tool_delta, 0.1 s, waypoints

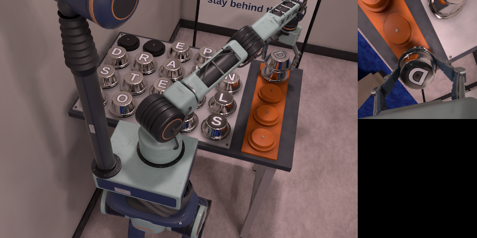R 447 1046 1189, 1 100 1, -85 1 53, 115. Base. Camera 1127, 2 77 64, 100 -3 0

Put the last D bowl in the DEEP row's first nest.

R515561500499500499493 B501500500
